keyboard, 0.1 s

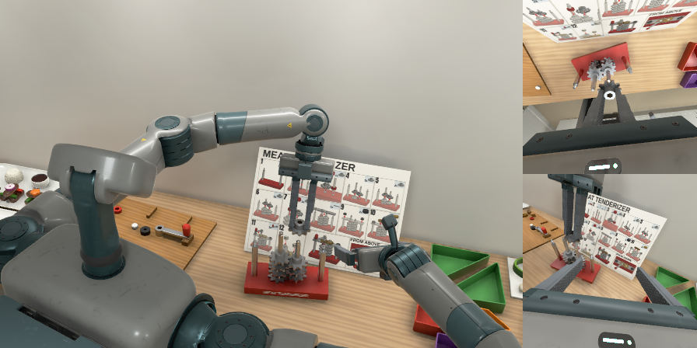R 270 941 1074, -14 54 83, 99 0 17, 128. L 119 952 1179, -8 94 -34, 97 0 -23, 25. Base. Camera 1169, 1 57 82, 100 -2 0

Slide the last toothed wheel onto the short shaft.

L> f4 x25
